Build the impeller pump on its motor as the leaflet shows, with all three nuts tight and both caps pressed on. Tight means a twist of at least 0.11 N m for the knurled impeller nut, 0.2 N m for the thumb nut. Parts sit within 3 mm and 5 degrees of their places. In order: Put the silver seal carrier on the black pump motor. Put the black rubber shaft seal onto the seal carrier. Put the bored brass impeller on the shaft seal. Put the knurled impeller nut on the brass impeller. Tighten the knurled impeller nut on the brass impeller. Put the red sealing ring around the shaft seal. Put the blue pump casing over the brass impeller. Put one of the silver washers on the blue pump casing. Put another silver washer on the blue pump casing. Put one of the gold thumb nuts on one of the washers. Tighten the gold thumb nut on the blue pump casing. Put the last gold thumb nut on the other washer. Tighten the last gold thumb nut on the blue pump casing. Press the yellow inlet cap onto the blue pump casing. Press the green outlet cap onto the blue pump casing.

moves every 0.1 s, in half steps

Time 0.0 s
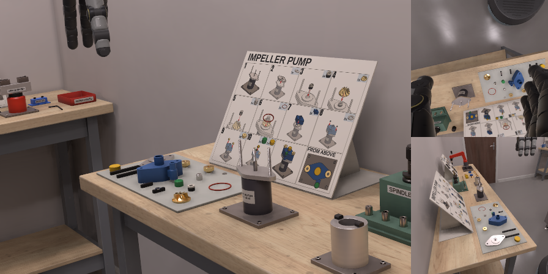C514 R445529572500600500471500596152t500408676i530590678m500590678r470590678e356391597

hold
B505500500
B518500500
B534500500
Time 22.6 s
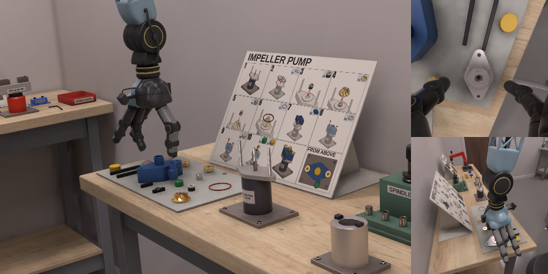C514 R461608673500600500431500572092t500437676i530621660m500553678r470623658e431428657

Rt500502500m500501500
Rt500505500i500505496m500502500
hold
hold
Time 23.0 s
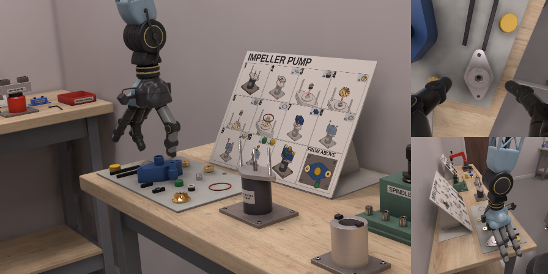C514 R461608673500600500431500572091t500441676i530624657m500555678r470625656e431428657

R500504500t500503500i500501499m500496500
R502510498t500505500m500492500
R502516498t500508500m500489500
R502518498t500511500m500495500
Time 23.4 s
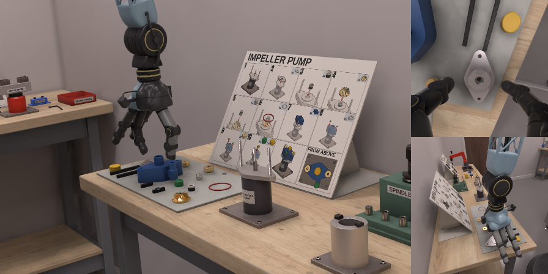C514 R461610673500600500431500572077t500447676i530625657m500547678r470625656e432430657

R502520498t500509500m500495500
R502520498t500504500
R500516500
R500510500t500506499i500497503m500490499r500496503
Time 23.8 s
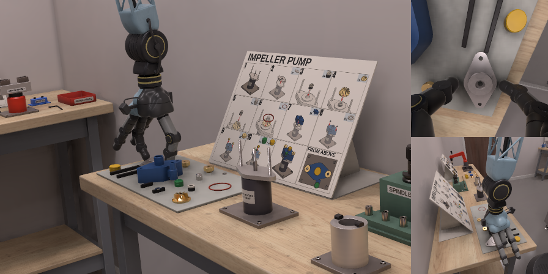C514 R461614673500600500431500572068t500452676i530625657m500543678r470625656e435433658

Rt500501500i500499500m500499500r500500501
Rt500505500i500498501m500493500r500498502
R500504500t500509499i500495504m500489499r500495504
Rt500507499i500494505m500492499r500493506
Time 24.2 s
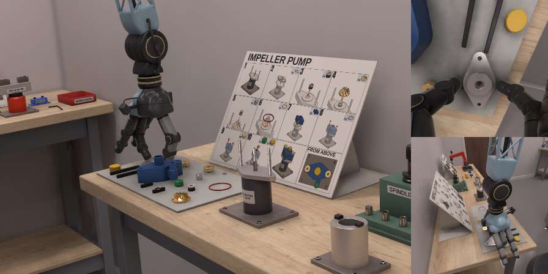C514 R461614673500600500431500572054t500458675i530616664m500536677r470620660e435433658

Ri500495504m500494499r500492506
R498504502t500505500i500498501m500495500r500492506
R496502502i500501499r500492506
Rt500505500r500493505
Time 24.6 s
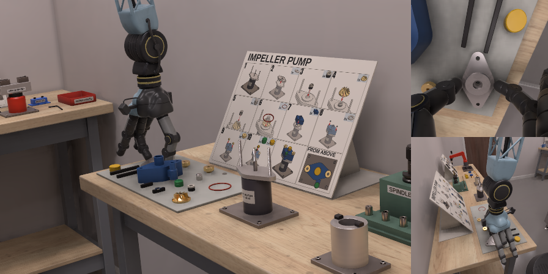C514 R461614673500600500431500572052t500459675i530610669m500534677r470611667e435433659

R498504502t500506500m500495500
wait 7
R498502502
hold
R500498502
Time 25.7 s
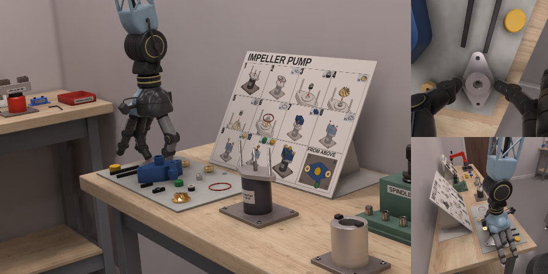C514 R461614673500600500431500572051t500459676i530611668m500534678r470608670e434433659

R500496500
R498494500t500506499m500493499
R498494500t500506499m500493499
Rt500506499m500493499
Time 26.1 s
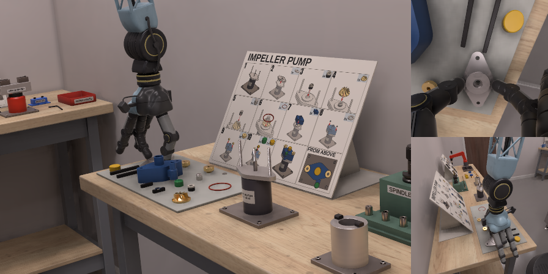C514 R461612673500600500431500572043t500464675i530611668m500530677r470608670e434432658

R500498500t500506499m500494499
Rt500506499i500503498m500493498r500497502
Rt500506499i500501499m500493498r500495503
Rt500506499i500499500m500492498r500494503
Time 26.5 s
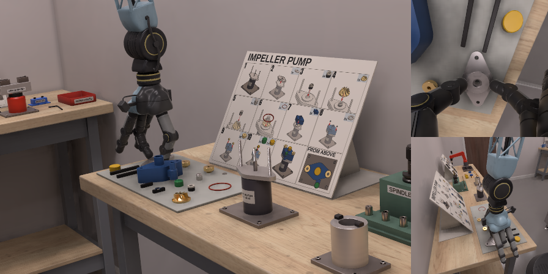C514 R461612673500600500431500572036t500468675i530612668m500527677r470606671e434432658

Rt500504500i500499501m500495499
Rt500502500m500496499r500499500
R500498498t500501500m500499500r500502499
R500496498500502500500t500499500m500500499r500503499
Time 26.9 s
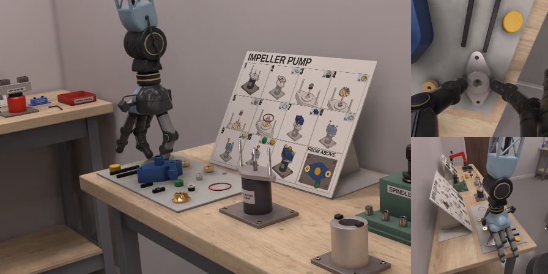C514 R461612673500600500431500572036t500469675i530611668m500528677r470602673e434431658

R502492498m500501500
R502490498500502500500t500498500
R500488498500504500500t500494500i500507495m500507501r500510494
R500490498t500490501i500508494m500510501r500514490
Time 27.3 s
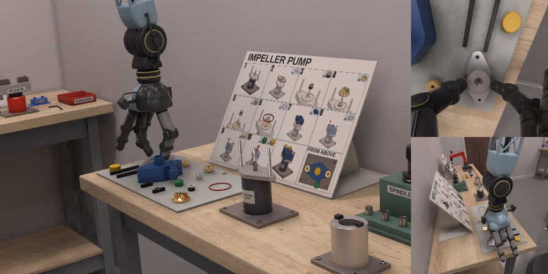C514 R461610672500600500432500574040t500467675i530612668m500530677r470607670e433430657

R500492498500502500500t500491501i500511491m500511501
Ri500507494r500505496
R500498500t500497500i500505496r500506495
R500498500i500505496
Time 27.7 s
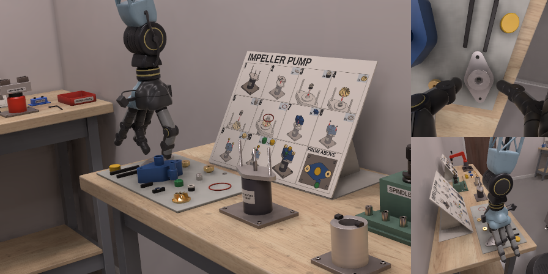C514 R461609672500600500433500574058t500458676i530620661m500540678r470616665e432429657

Rr500505496
Ri500502498r500505496
Rt500499500i500502498r500505495
Rt500492503m500508502r500506495
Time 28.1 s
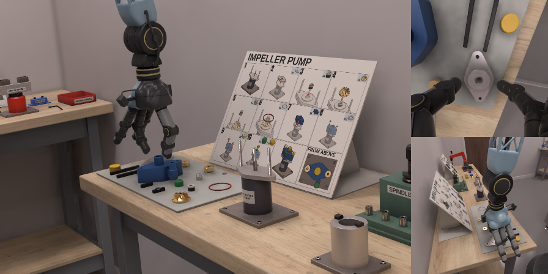C514 R461609672500600500433500574059t500458676i530622659m500540678r470620661e432429657

Rt500476505i500503497m500524504
Rt500460502m500537502
Rt500459497i500504497m500536498
Rt500474496m500527495
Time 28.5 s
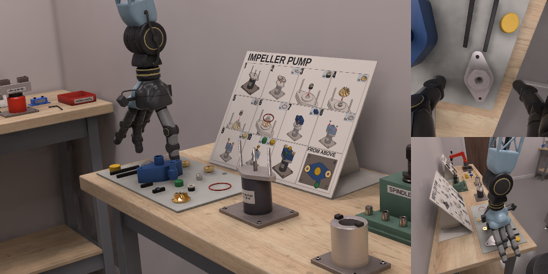C514 R461609672500600500433500574130t500423680i530623659m500576682r470623659e432429657

Rt500487497i500502498m500515497r500502498
Rt500492497
hold
Rt500499499m500498500r500502498
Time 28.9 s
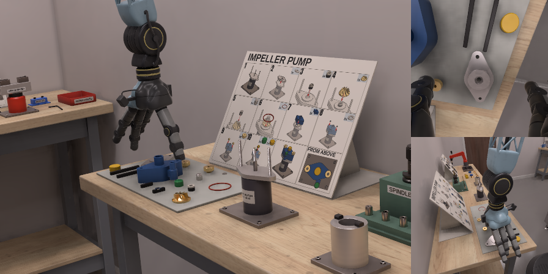C514 R461609672500600500433500574152t500409676i530625657m500591678r470623659e432429657

Rt500504500m500494500
Rt500507500m500492500
Rt500509500m500491500
Rt500510499m500490499
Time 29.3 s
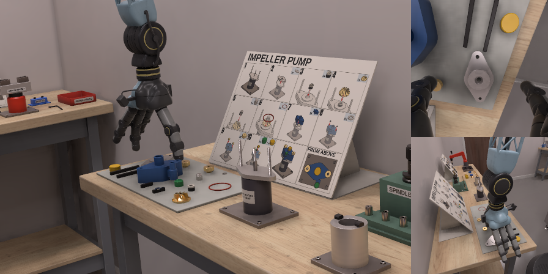C514 R461609672500600500433500574142t500416676i530625657m500582679r470622659e432429657

Rt500509499m500490499
Rt500508499m500490499
Rt500506500m500490500
Rt500506500m500490500
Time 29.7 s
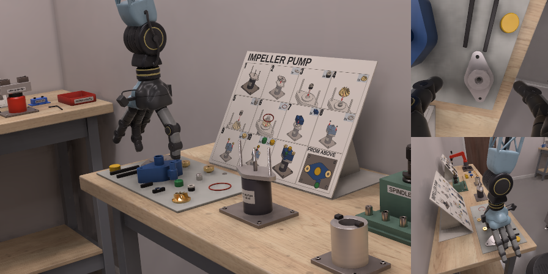C514 R461609672500600500433500574119t500426676i530625657m500568678r470622659e432429657

Rt500507500m500489500
Rt500508500m500495500
Rt500509500m500495500
Rt500509500m500496500
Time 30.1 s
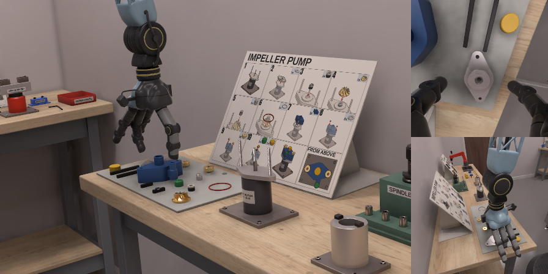C514 R461609672500600500433500574102t500434676i530625657m500559678r470622659e432429657

Rt500508500
Rt500499500i500498501m500494500r500502498
Rt500497500i500499500m500499500
Rt500501500i500501499r500503497
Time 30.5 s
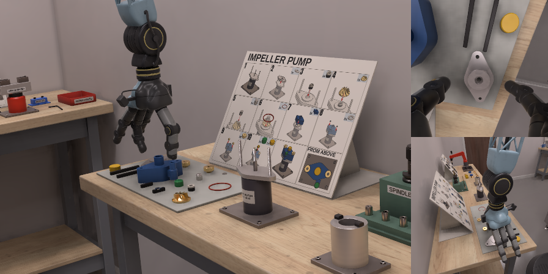C514 R461609672500600500433500574094t500437676i530623658m500554678r470621660e432429657

Rt500502500i500502499m500501500
Rt500504500i500499501m500495500r500503498
Rt500502500i500499501m500501500r500503497
Rt500503500
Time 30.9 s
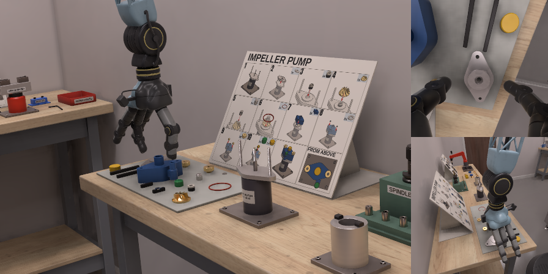C514 R461609672500600500433500574090t500440676i530624658m500554678r470623658e432429657

Rr500502498
Rt500502500m500501500
Rt500501500m500498500
R500502500t500504500m500494500
R500506500500502500500t500507500m500491499
R500508500t500510498m500489494
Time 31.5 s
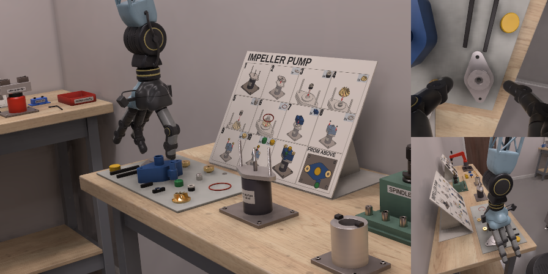C514 R461609672500600500433500574082t500444676i530624657m500550678r470624657e432429657

R500510500t500511493m500489489
R500510500t500512489m500494492
R500510500500502500500t500506496m500499500
R500510500t500504499i500497503m500495499r500497503
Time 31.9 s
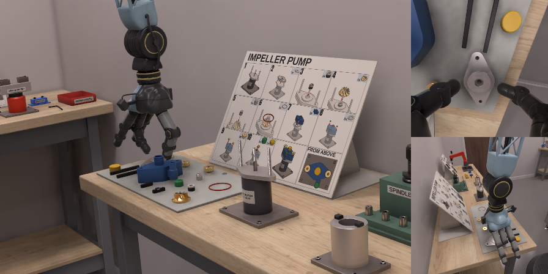C514 R461611672500600500434500575059t500457668i530624657m500540669r470624657e433431658

R498510500t500501497i500501500m500499498r500501500
R500506500t500500501i500499500m500498499r500499500
Rt500502500i500498502m500496499r500498502
R500500500t500500498i500501499m500502500r500501499
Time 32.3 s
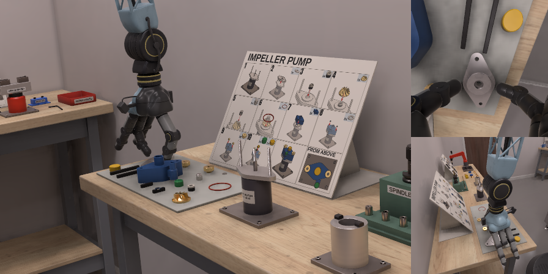C514 R461613672500600499434500575055t500459668i530621660m500537668r470621660e434432658

Rt500501499i500503497m500499499r500503497
Rt500499498i500504496m500503499r500504497
Rt500499498i500504496r500504496
Rr500503497
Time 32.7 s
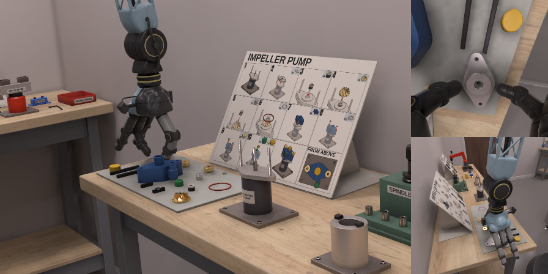C514 R461613672500600500434500575055t500460665i530621660m500538667r470623658e434432658

R502502500500498500500
R502506500500494500500
R500510500500492500500
R500512500502490500500
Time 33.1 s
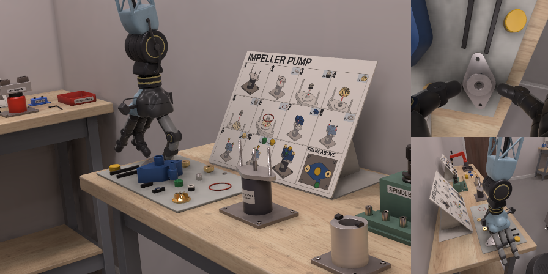C514 R461614672500600500432500573056t500459664i530621660m500539667r470625657e435433658

R500512500500488500500
R500512500500488500500
R500508502500490500500
R500504500
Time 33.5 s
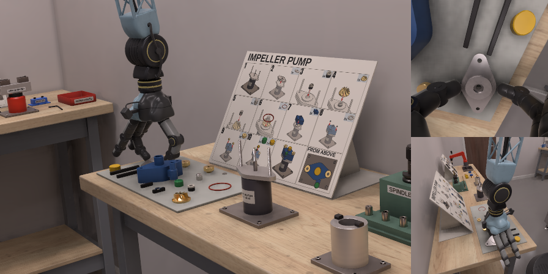C514 R461616672500600500426500567056t500459664i530621660m500539667r470625657e436435658

R500502498500498500500
hold
Rt500499501
hold
R500502500t500501498i500504496m500499497
R500506500t500505494m500495493
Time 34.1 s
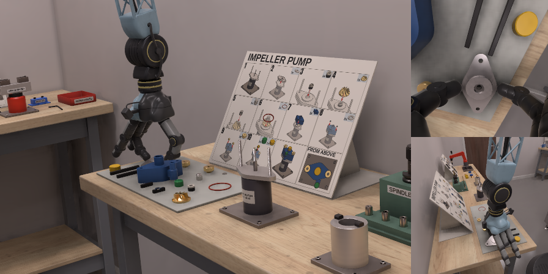C514 R461617672500600500425500566055t500459664i530621660m500538666r470625657e436435658

R500510500
Rt500503499m500499501
Rt500502503i500502498m500495502r500496503
Ri500500499r500493506
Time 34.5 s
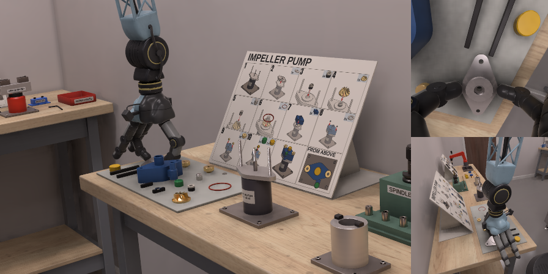C514 R461617672500600500425500566052t500461661i530620661m500537663r470624658e437436658

Rt500503500i500499501m500493498r500493506
Rm500494498r500494505
Ri500501499r500494504
hold
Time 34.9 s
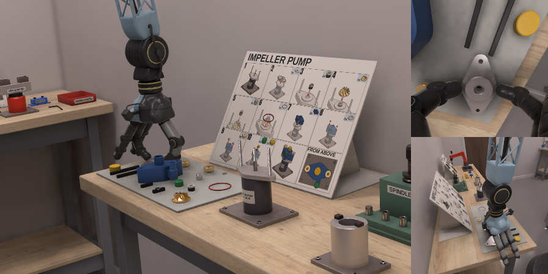C514 R461617672500600500425500566051t500461661i530618663m500536663r470615664e437436659

hold
R500500500i500498501r500499501
R500498500i500497502
R500496500i500496503
R500494500
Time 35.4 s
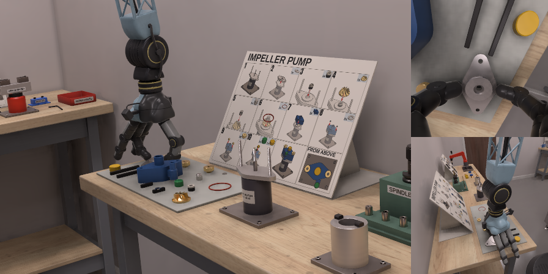C514 R461617672500600500425500566050t500461661i530615665m500535663r470613666e437436658

R500492500
R500494500t500503499i500498501m500497498
R500494500
R500494500t500503499i500498501m500496498r500498501
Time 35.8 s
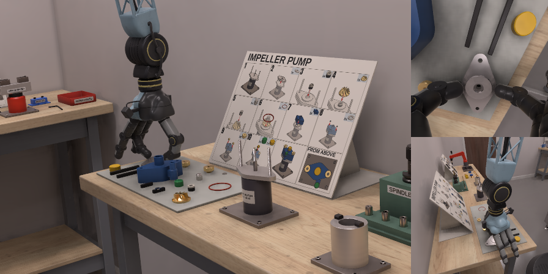C514 R461616672500600500425500566048t500463661i530612667m500534662r470613666e436435658

Rt500504499i500497502m500494498r500496503
Rt500505498i500495503m500493497r500495503
Ri500494504r500494503
Rt500506498i500494503m500492497r500494503
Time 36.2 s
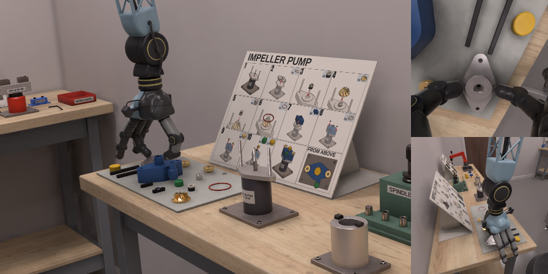C514 R461615672500600500425500566048t500463661i530607670m500534662r470607670e436434657

Rt500507497i500494503m500491496r500495503
R500498498i500495503m500490496r500495503
R500496500t500508497i500495503m500489496r500494503
R500494500i500495503r500494503
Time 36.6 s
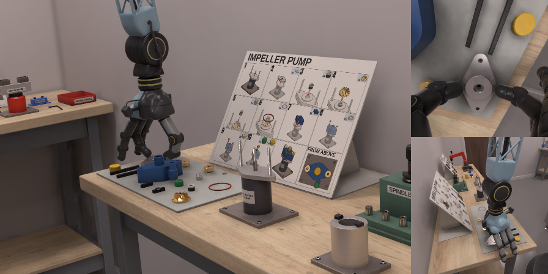C514 R461615672500600500425500566048t500463661i530601673m500534662r470600673e436434657

R500492500
R500490498i500496502r500497502
R500488498
R500490498
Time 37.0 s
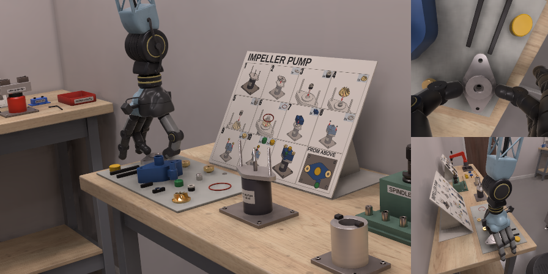C514 R461613672500600500425500567048t500463661i530596676m500534662r470596676e435432657

R500490500
R500490500
R500490500
hold
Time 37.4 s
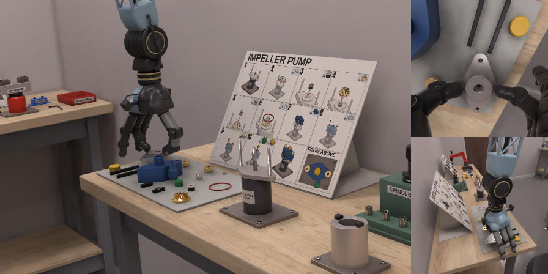C514 R461611672500600500425500567048t500463661i530595676m500534662r470596676e434431656

hold
hold
R502482498500504500500
R503464494500506500500e479470492
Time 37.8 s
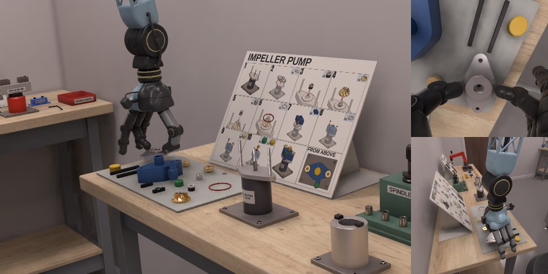C514 R462609672500600500427500568048t500463661i530595676m500534662r470596676e433430655

R505446491500510500500
R507438489500512500500
R511438485500514500500
R512446479500516500500
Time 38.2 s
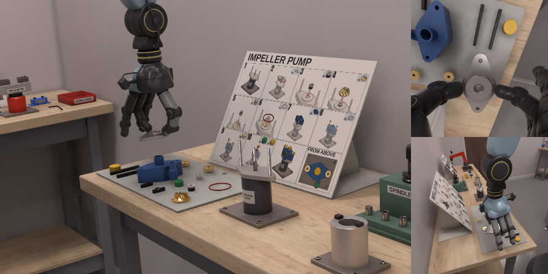C514 R463597669500600500433500574048t500463661i530595676m500534662r470596676e426421651

R517458470500522500500
R521466464500528500500
R522474456500532500500
R523480451500532500500
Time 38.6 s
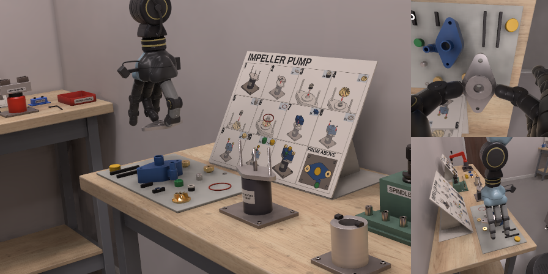C514 R468590661501600500450500586048t500463661i530595676m500534662r470596676e422416645

R523482449500532502500
R525482449500532502500
R525482449500532500500
R525482449500532500500
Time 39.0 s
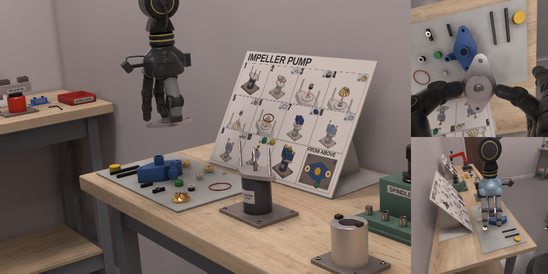C514 R473586650500600500472500596048t500463661i530595676m500534662r470596676e422414639

R523482449500530500500
R523482449500530500500
R523482447498532500500
R527484447498532500500
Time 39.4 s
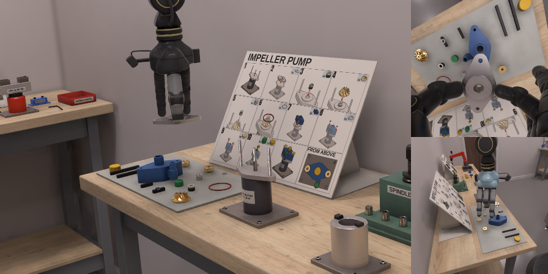C514 R478583640500600500494500600048t500463661i530595676m500534662r470596676e421413634

R527488445500530500500
R528492441500530498500
R526494439500530498500
R526494439500530500500e509506485
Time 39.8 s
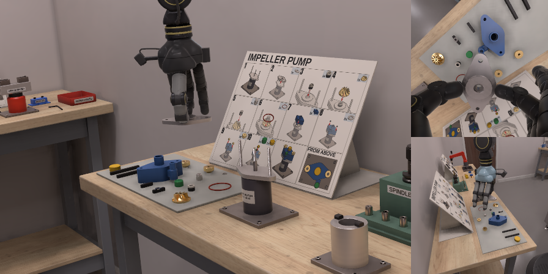C514 R484581627500600500517500599048t500463661i530595676m500534662r470596676e422414630

R526494437500532500500
R530494439500532500500
R528494439498530500500
R528492439498530500500
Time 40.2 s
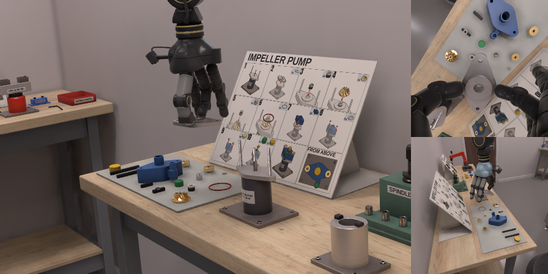C514 R490580614500600500539500592048t500463661i530595676m500534662r470596676e424416626

R528492439500530500500
R526492441500530498500
R521494452500524498500
R513496469500516500500
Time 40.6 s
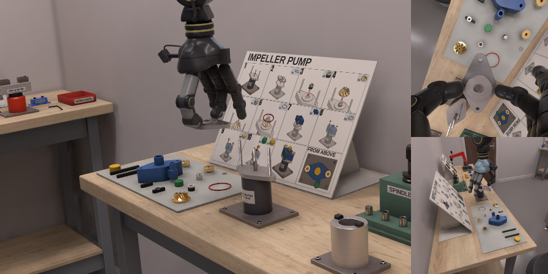C514 R495579603500600500556500583048t500463661i530595676m500534662r470596676e425418622

hold
R502498496
R500498500
hold
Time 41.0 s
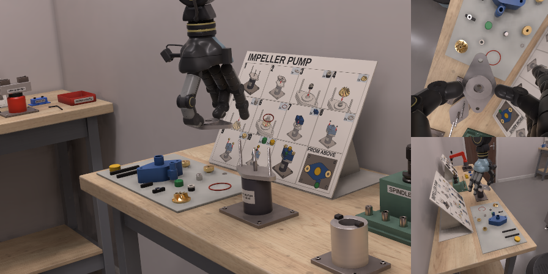C514 R496578602500600500557500582048t500463661i530595676m500534662r470596676e426419621

R500500498500502500500
R502498484500506500500
R507494465500512500500
R511492445500520500500
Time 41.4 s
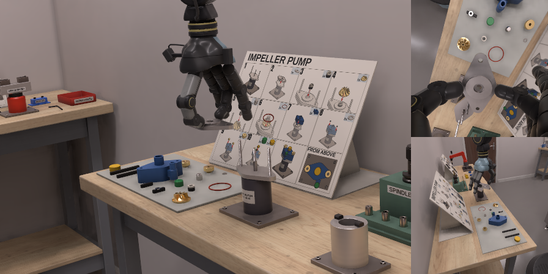C514 R497578597500600500562500578048t500463661i530595676m500534662r470596676e426419620

R514494434500524500500t500509496i500499500m500490497r500499500
R515496432500526500500
R516496434500526500500
R516498434500524498500
